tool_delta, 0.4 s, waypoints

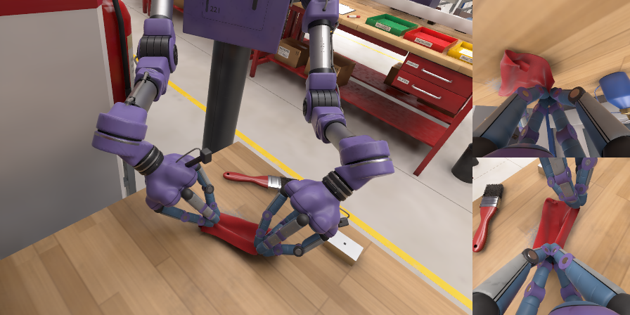R 27 558 431, 70 71 -7, -57 50 -65, 1, tips 0 -11 183, 9 -2 183, 3 10 183, -7 0 183. L 152 546 356, -59 76 -27, 72 34 -61, 1, tips 0 9 179, 13 -4 180, 2 -11 182, -6 -2 182. Camera 1506, 11 65 75, 99 -16 0

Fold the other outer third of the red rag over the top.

R496497498501498498499t500535477i452502465m497453465r546500467 L521491485513510533499t500474482i461504471m498543466r544502467
